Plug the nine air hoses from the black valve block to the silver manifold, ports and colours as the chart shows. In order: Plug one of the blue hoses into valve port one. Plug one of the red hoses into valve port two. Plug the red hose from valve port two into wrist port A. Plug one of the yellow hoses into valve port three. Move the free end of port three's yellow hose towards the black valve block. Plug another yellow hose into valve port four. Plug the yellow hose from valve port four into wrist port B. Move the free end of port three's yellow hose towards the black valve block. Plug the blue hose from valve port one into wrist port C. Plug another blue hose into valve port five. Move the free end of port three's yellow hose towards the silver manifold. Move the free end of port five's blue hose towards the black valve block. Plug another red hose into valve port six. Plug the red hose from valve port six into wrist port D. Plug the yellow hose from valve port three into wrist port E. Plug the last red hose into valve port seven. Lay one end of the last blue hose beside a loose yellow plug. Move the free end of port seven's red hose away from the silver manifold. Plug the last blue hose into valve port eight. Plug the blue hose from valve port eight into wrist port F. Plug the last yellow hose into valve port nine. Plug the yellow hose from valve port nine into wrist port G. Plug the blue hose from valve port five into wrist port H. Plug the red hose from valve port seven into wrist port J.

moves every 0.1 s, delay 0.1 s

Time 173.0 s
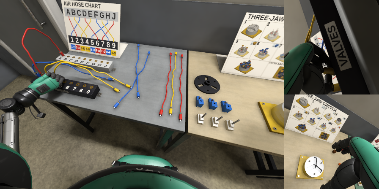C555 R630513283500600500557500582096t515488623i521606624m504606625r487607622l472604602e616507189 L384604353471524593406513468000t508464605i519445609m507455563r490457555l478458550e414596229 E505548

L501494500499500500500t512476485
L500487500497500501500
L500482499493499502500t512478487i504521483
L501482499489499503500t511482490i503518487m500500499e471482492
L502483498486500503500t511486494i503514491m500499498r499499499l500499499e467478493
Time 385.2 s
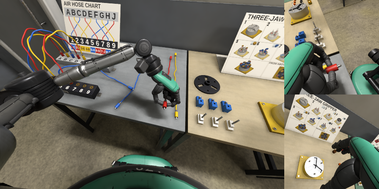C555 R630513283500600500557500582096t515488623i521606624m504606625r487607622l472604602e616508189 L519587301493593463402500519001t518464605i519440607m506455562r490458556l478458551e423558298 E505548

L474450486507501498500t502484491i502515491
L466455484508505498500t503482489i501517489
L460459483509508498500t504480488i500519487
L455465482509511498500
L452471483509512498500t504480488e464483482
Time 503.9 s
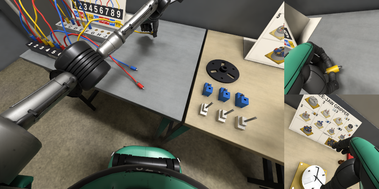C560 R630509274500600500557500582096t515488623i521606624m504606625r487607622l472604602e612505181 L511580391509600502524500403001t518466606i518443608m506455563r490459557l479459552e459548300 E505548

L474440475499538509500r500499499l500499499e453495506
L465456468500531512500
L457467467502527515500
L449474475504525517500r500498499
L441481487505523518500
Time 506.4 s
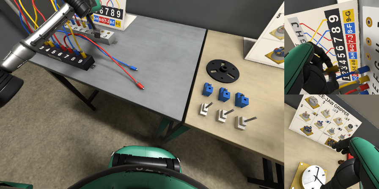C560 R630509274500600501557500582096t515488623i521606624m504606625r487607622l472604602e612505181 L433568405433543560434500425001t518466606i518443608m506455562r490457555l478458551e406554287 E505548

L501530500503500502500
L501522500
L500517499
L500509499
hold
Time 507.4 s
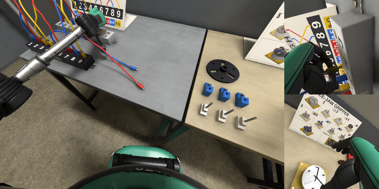C560 R630509274500600501557500582096t515488623i521606624m504606625r487607622l472604602e612505181 L433579404432540561433501425001t518466606i518443608m506455562r490457555l478458551e407559285 E505548

L499500500501500501500
L499501500
L500504500501500501500
L500504500
L500505500
L500504500
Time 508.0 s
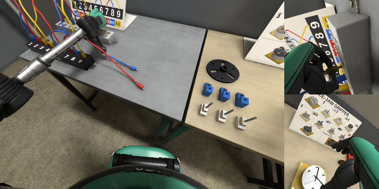C560 R630509274500600501557500582096t515488623i521606624m504606625r487607622l472604602e612505181 L433580405431539562433501425001t518466606i518443608m506455562r490457555l478458551e407560285 E505548

L500504500
hold
hold
hold
L499505499
L499508499
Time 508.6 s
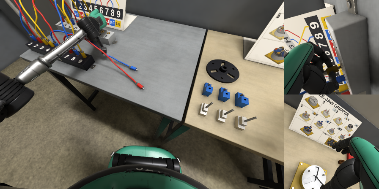C560 R630509274500600501557500582096t515488623i521606624m504606625r487607622l472604602e612505181 L433580405431539562433501425001t517466606i518443608m506455562r490457555l478458551e407560285 E505548

L498510499
L497512500
L497512500
L497512500
L496512499
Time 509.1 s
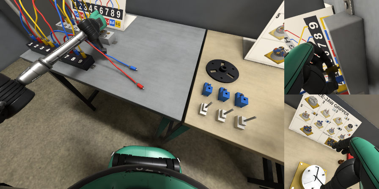C560 R630509274500600501557500582096t515488623i521606624m504606625r487607622l472604602e612505182 L432581405432538562433502425001t516465606i518442608m506455562r490457555l478458551e407561285 E505548

L495512499t505480489i506522483
L496512498
hold
L496512498t504479487i505521484
L496512498
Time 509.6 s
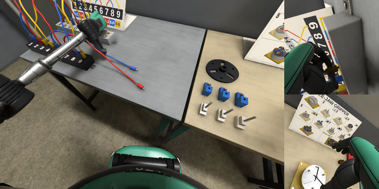C560 R630509274500600501557500582096t515488623i521606624m504606625r487607622l472604602e612505182 L432582405432538562433502426001t517465606i518442608m506455562r490457555l478458551e407561285 E505548

hold
hold
hold
L499504500
L501500501
L501497501
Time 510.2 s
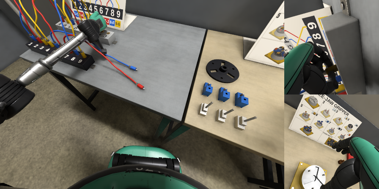C560 R630509274500600501557500582096t515488623i521606624m504606625r487607622l472604602e612505181 L432582405431539562434501425001t517465606i518442608m506455562r490457555l478458551e407561285 E505548

L500496501
hold
hold
hold
hold
E504492
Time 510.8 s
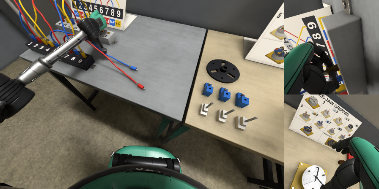C560 R630508274500600501557500582096t515488623i521606624m504606625r487607622l472604602e612505181 L432582405431539561434501425001t519465606i518442608m506455562r490457555l478458551e407561284 E505548

L501497500 E514469
E528439
E538418
E539417
E528440
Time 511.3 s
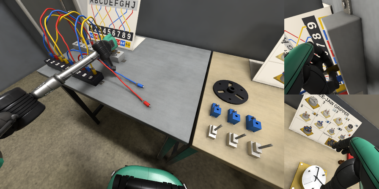C547 R633513257500600501565500576096t515488623i521606624m504606625r487607622l472604602e606509166 L451586407438539568426500433001t519465606i518442608m506455562r490457555l478458551e413565290 E511535

hold
hold
hold
hold
hold
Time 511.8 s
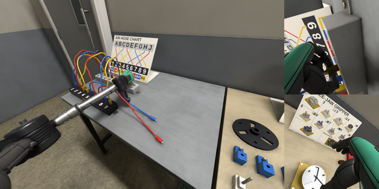C537 R635516245500600501571500571096t515488623i521606624m504606625r487607622l472604602e601513157 L464589409443539573421500438001t519465606i518442608m506455562r490457555l478458551e418568295 E515526

Lt501479486i505522484
hold
Lt500483489i504518488
L501499499t500493496i501508496
L501500499t501500500i500499500
Lt501501500
Lt500502500i500498500
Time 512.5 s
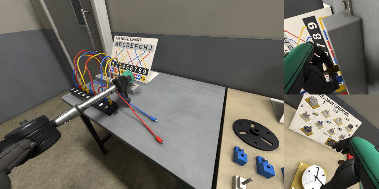C537 R635516245500600501571500571096t515488623i521606624m504606625r487607622l472604602e601513157 L464589409443538573421501438004t519467606i518440609m506455562r490457555l478458551e418568295 E515526

L500501500t500502499i500498499
L500501499t499505500i499495499m500500501r500501501l500500501
L504499494500497500500t499508500i499492499m500501506r500502504l500501504
L509496488500493500500t499506501i499494500l501503504
L512491485500490500500t499502500i500497500m500500506r500502506l500501504
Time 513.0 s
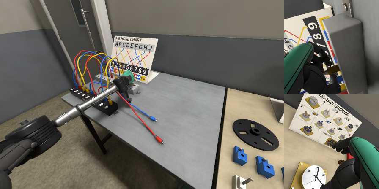C537 R635516245500600501571500571096t515488623i521606624m504606625r487607622l472604602e601513157 L466589406441539571424501435014t518474606i517433608m506456567r490458559l478460554e419569295 E515526

L511487486500489500500m500500506r500501504e512499506
L510484488500490500500m500500505l500500502
L508483489500490500500m500500504r500500502
L508482490500492500500m500500502r500500502l500500502
L508482490499495499500r500500502l500500502
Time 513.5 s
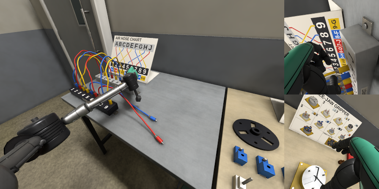C537 R635516245500600501571500571096t515488623i521606624m504606625r487607622l472604602e601513157 L470580399429539559436501423014t517474606i517432608m506456574r490460564l478460557e425568298 E515526

L515480487493498493500r500500502
L522478483486499484500r500500502l501500501
L529477480482500479500l501500501
L530478478481500478500
L529480475482499478500l500501501
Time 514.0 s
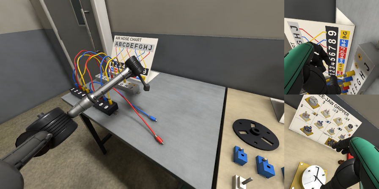C537 R635516245500600501571500571096t515488623i521606624m504606625r487607622l472604602e601513157 L482572391442567547437501422014t517474606i518432608m506456574r490460566l479460559e432565301 E515526

L526484471482499477500
L523490466481499477500
L519496462481499477500
L516502459481499477500e499513493
L514506457482499478500
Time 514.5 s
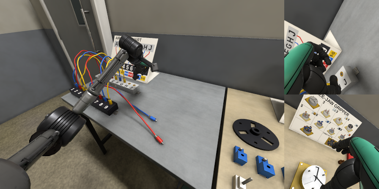C537 R635516245500600501571500571096t515488623i521606624m504606625r487607622l472604602e601513157 L494569373475595520439501421014t517474606i518432608m506456574r490460566l478461560e436568301 E515526

L513508455482499478500
L513510452481499477500
L513511450481499477500
L513514449482499477500
L508522449482498478500
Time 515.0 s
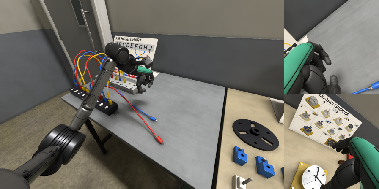C537 R635516245500600501571500571096t515488623i521606624m504606625r487607622l472604602e601513157 L504575345518598487440501420014t517474606i518432608m506456574r490460566l478461560e435582291 E515526

L503532451483498479500
L497537460487499484500
L493536471492500491500
L493524484497500496500
L497511493499500499500
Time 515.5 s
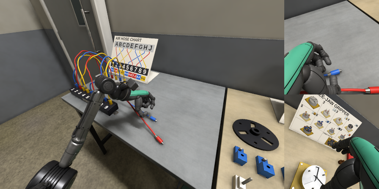C537 R635516245500600501571500571096t515488623i521606624m504606625r487607622l472604602e601513157 L503589329537589474442500419014t517474606i518432608m506456574r490460566l478461560e429598271 E515526

hold
hold
hold
L506513508500501500500
L512525515500502500500
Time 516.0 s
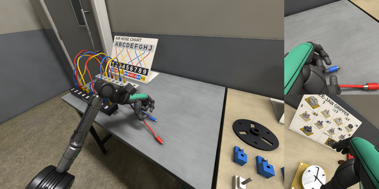C537 R635516245500600501571500571096t515488623i521606624m504606625r487607622l472604602e601513157 L504593331536589473441500419014t517474606i518432608m506456574r490460566l478461560e429598271 E515526

L513530515500503500500
L509525510
L504521505
L501516501
L500509499
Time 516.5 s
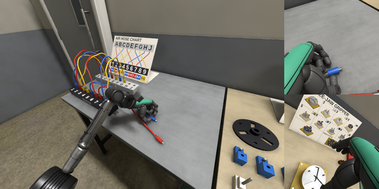C537 R635516245500600501571500571096t515488623i521606624m504606625r487607622l472604602e601513157 L507604334536589472439500421014t517474606i518432608m506456574r490460566l478461560e430599269 E515526

hold
hold
hold
hold
hold
hold
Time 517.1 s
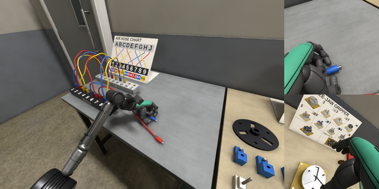C537 R635516245500600501571500571096t515488623i521606624m504606625r487607622l472604602e601513157 L507604334536589472439500421014t517474606i518432608m506456574r490460566l478461560e430599268 E515526

L500502500
L500503500
hold
L500502500
Li500501500
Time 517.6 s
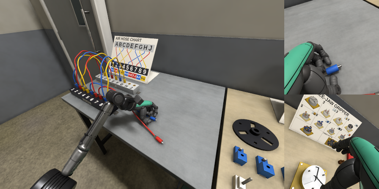C537 R635516245500600501571500571096t515488623i521606624m504606625r487607622l472604602e601513157 L507604334536589473439500421014t517474606i518433608m506456574r490460566l478461560e430599268 E515526

Lt500499501m500500501
hold
Li499500500
Lm499500502
hold
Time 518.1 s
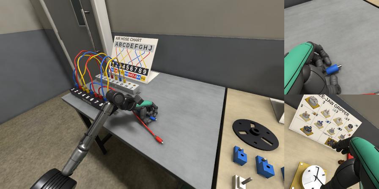C537 R635516245500600501571500571096t515488623i521606624m504606625r487607622l472604602e601513157 L507604334536589473439500421013t518473606i517433608m506457574r490460566l478461560e430599268 E515526

Lt499499500i500502500m500500501
Lt500495500i501505500
hold
Li501505500
Li500505500
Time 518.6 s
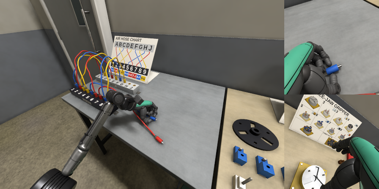C537 R635516245500600501571500571096t515488623i521606624m504606625r487607622l472604602e601513157 L507604334536589473439500421006t518469606i518438608m506457574r490460566l478461560e430599268 E515526

Li500505500
Lt499503500i500505500
Lt500499499i501503499
Lt500488495i502511494m500500498r500500498l501499498
Lt502479489i504517488m500500497r500500497
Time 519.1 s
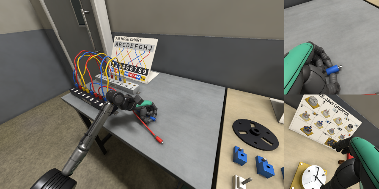C537 R635516245500600501571500571096t515488623i521606624m504606625r487607622l472604602e601513157 L507604334536589473439500421003t518468606i519443607m506457574r490460566l479461559e430599268 E515526

L500500499t503476486i505520485m500500497l501500497
L500480500502501503500i505520486m500500497r500500497l501500497
L500454500505503507500t502481490i504518489m500500497r500500497
L499436501510504511500t501484492i503516491m500500497r500500497l500500498
L497435502512505515500t502482490i504518489m500500497r500500497l500500498
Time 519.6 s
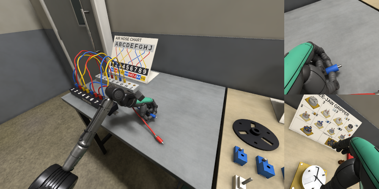C537 R635516245500600501571500571096t515488623i521606624m504606625r487607622l472604602e601513157 L507590334527594478437500423001t518466606i519443608m506456569r490460561l479461555e431594277 E515526

L491439506514505517500t502479488i504520486m500500497l500500498
L485443512516505518500t503478487i505521485m500500497r500499497l500499498
L480455525517505519500m500500497l500499498e490455535
L478468538518505519500t503480487r499499498e487457528
L478481548518505519500t503484491i504517489m500499498r499499498l500499498
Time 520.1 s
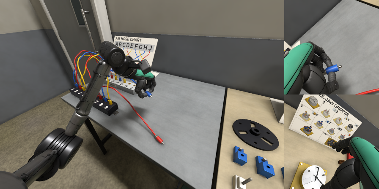C537 R635516245500600501571500571096t515488623i521606624m504606625r487607622l472604602e601513157 L500566343498600501431499428001t517465605i518443608m506456564r491459558l479460552e430574296 E515526

L482489551519505518500t503482490i504519488
L484495553520504518500t503480488i505520486m500499499r500499499l500499499
L485499552521504518500t503479487i505521485r500498499
L485502551521504518500
L485503550521504517500e498498500
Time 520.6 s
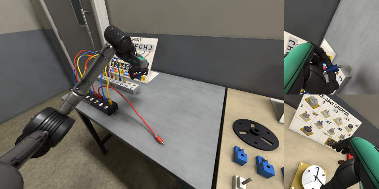C537 R635516245500600501571500571096t515488623i521606624m504606625r487607622l472604602e601513157 L488562372466586537425499434001t517465605i518443608m506455563r490457556l478458551e428563301 E515526

L483506548522503517500
L482510546522503517500
L479515543522503517500
L478518539521504516500
L478518533516503512500
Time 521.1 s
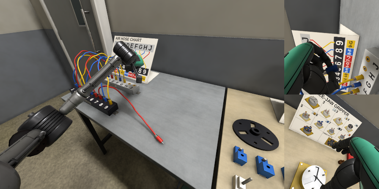C537 R635516245500600501571500571096t515488623i521606624m504606625r487607622l472604602e601513157 L479565394448558562423499437001t517465605i518443608m506455563r490457556l478458551e424565299 E515526

L481515527510502506500
L487509516505501502500
L495505506
hold
hold
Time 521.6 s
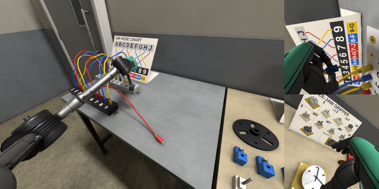C537 R635516245500600501571500571096t515488623i521606624m504606625r487607622l472604602e601513157 L472569403445545570421499438001t517465605i518443608m506455563r490457556l478458551e422566298 E515526

hold
hold
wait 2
L499516500505500500500
L499532500510500501500
L499539499510500501500
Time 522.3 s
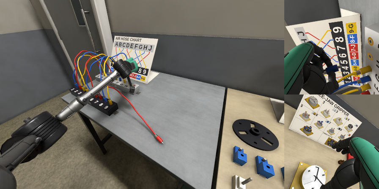C537 R635516245500600501571500571096t515488623i521606624m504606625r487607622l472604602e601513157 L472575404445541573421503438001t517465605i518443608m506455563r490457556l478458551e421570296 E515526

L500530499509500501500
L500522499
L500517499t503481489i505520486
L500509500501500500500t502485492i504517489m500499499
Lt502489495i503513492m500499498r500499499l500499499
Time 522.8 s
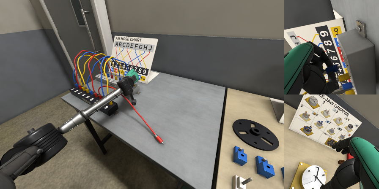C537 R635516245500600501571500571096t515488623i521606624m504606625r487607622l472604602e601513157 L472586403444534576421507439001t517465605i518443608m506455563r490457556l478458551e421575292 E515526

Lt501491496i502511493
Lm500501500
Lr500501500l500500501
hold
hold
L499499499
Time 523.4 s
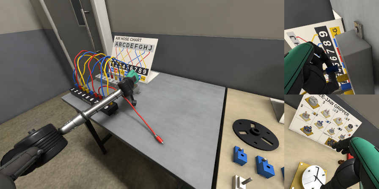C537 R635516245500600501571500571096t515488623i521606624m504606625r487607622l472604602e601513157 L472586403444534576421507439002t517466606i518442608m506455562r490457555l478457551e421575292 E515526

hold
hold
hold
L501502500498500499500
L501503501496500499500
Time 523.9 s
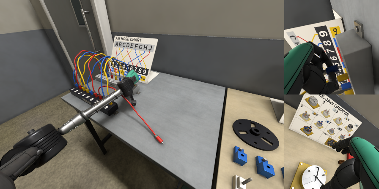C537 R635516245500600501571500571096t515488623i521606624m504606625r487607622l472604602e601513157 L472587403445536575421507439002t517466606i518442608m506455562r490457555l478457551e421575292 E515526

L501504501
L500504500
L500505499
L500505500
Lt502488494i503514492m500500501l501501500
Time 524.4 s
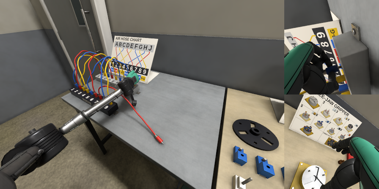C537 R635516245500600501571500571096t515488623i521606624m504606625r487607622l472604602e601513157 L472588404445537575421506439002t517466606i518442608m506455562r490457555l478457551e422576292 E515526

L500504500499500500500t502486493i503516491
Lt503484491i504517488
Lt503482490i504519487
Lt504479487i504521485
L499504499t504478487i505522485
L498507499
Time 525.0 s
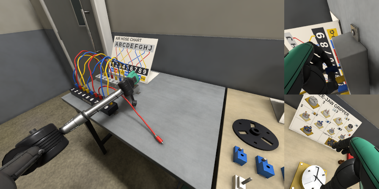C537 R635516245500600501571500571096t515488623i521606624m504606625r487607622l472604602e601513157 L472588404445537575421506439001t516465605i519442608m506455563r490457555l478458551e422576292 E515526

L498510499
L497511500
L497512500
L496513500
L496513500
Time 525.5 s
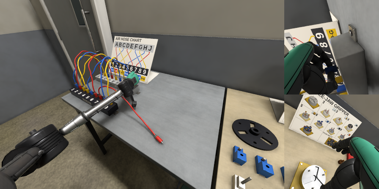C537 R635516245500600501571500571096t515488623i521606624m504606625r487607622l472604602e601513158 L472589404445537575421507439001t515464605i518442608m506455563r490457555l478458551e422576292 E515526

L495513500
R499499502
L495512499
L496509498
hold
